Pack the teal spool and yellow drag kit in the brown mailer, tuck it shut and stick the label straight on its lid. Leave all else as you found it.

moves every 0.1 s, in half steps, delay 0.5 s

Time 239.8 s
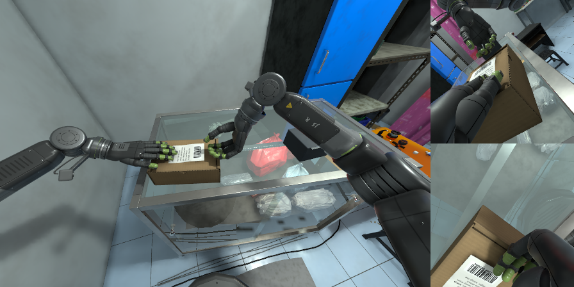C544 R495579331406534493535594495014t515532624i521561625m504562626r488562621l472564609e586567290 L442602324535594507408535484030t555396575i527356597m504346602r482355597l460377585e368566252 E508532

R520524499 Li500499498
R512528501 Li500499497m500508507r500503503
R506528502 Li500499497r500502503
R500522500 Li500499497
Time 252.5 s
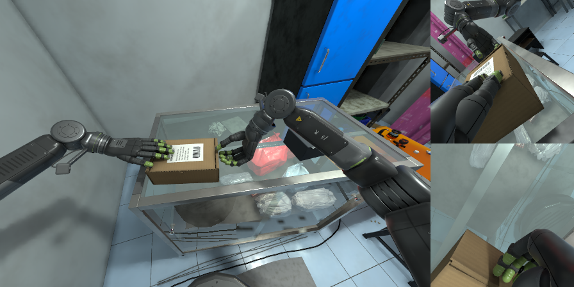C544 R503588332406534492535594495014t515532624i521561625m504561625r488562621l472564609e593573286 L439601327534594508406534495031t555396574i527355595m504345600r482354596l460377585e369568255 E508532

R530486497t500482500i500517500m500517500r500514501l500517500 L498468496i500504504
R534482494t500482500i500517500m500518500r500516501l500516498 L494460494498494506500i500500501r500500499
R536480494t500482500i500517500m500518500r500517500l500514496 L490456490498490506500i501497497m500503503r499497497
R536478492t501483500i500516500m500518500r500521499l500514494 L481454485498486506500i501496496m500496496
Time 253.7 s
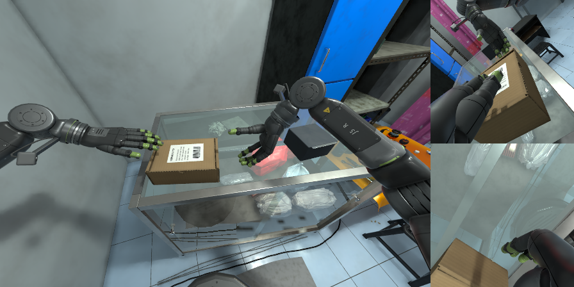C544 R517581331406534493535594495096t515489623i521601626m504605626r487603621l472603603e601570281 L432587322526596508405527482028t555396574i527356597m504349604r482355598l460377585e367560248 E508532

R528468491 L461472480498492502500
R524472491 L465476480498492504500
R520476491 L469480483498494504500
R514482493 L477486487498494502500
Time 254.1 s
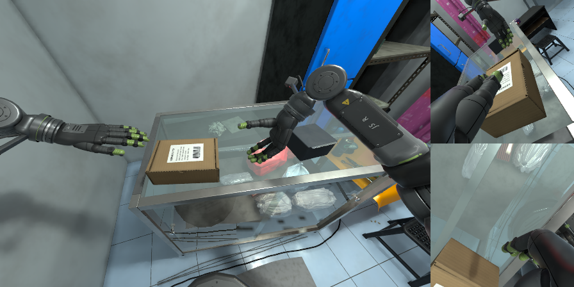C544 R523575329406534493535594495096t515488623i521602625m504606626r487607622l473603603e604567280 L425580318523597508406524474030t555396574i527356597m504347602r482355598l460377585e365552240 E508532

R510486494 L484488493
R506492496 L492492494
hold
R502498498
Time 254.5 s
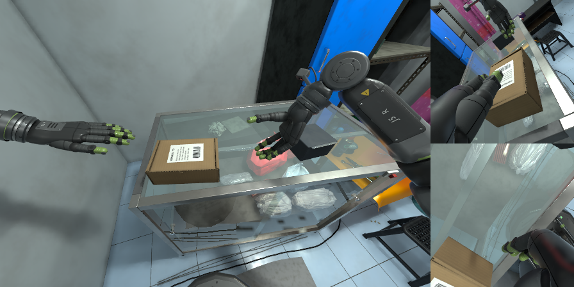C544 R528569328406534493535594495096t515488623i521602625m504606626r487607622l473603603e608564278 L417575313520598508408521467030t555396574i527356597m504347602r482355598l460377585e365545231 E508532

hold
hold
hold
hold
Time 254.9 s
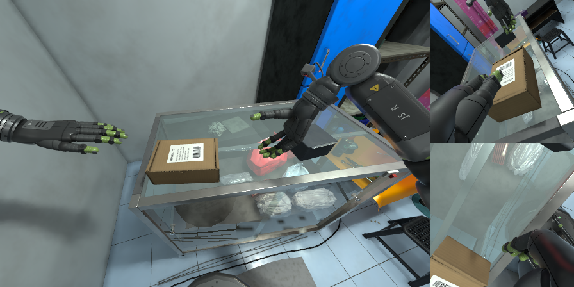C544 R530567328406534492535594495096t515488623i521603625m504606626r487607622l473603603e608563278 L414574312520598507408521466030t555396574i527356597m504347602r482355598l460377585e365543229 E508532

hold
hold
L502498498
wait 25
Ri500502499
hold
hold
hold
hold
hold
hold
hold
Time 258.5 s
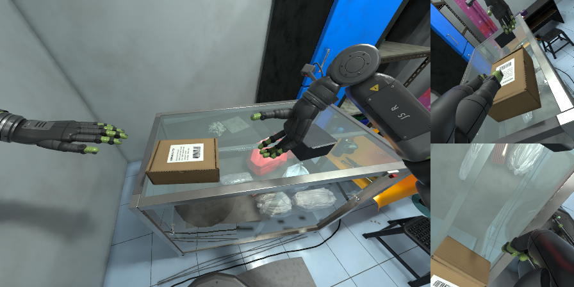C544 R529567327406534492535594495096t515488623i521602625m504606626r487607622l473603603e608563278 L414574312520598507408521466030t555396574i527356597m504347602r482355598l460377585e365543229 E508532

hold
hold
hold
hold
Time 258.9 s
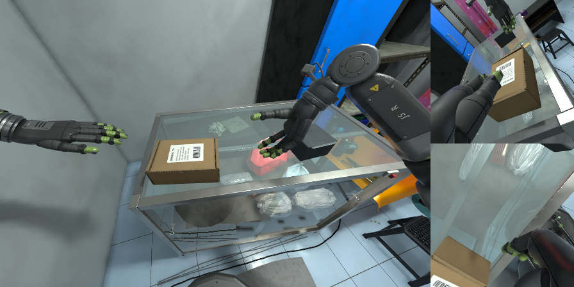C544 R529567327406534492535594495096t515488623i521601626m504606626r487607622l473603603e608563278 L414574312520598507408521466030t555396574i527356597m504347602r482355598l460377585e365543229 E508532

hold
hold
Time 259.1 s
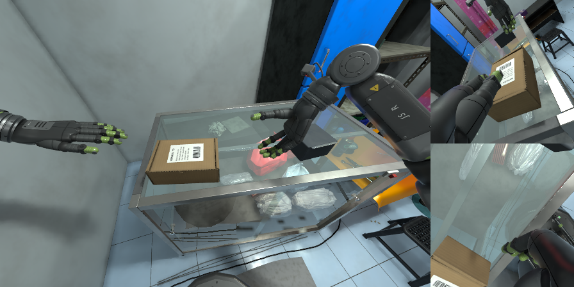C544 R529567327406534492535594495096t515488623i521601626m504606626r487607622l473603603e608563278 L414574312520598507408521466030t555396574i527356597m504347602r482355598l460377585e365543229 E508532

hold
hold
hold
hold
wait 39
done
